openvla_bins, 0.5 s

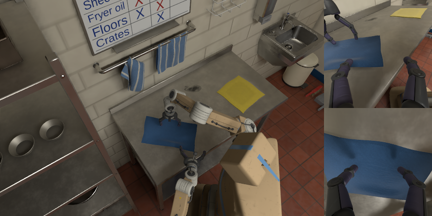R 52 107 1594, 4 56 83, 100 4 -7, 97, tips 0 -57 147, 0 56 147. L 181 250 1463, 14 -46 87, 98 20 -5, 125, tips 0 71 147, 0 -71 147. Camera 2299, -3 -56 -83

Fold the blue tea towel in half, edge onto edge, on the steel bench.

130 115 129 129 132 136 169 128 129 128 128 128 128 74 109 147 126 134 120 176 128 122 128 128 139 128
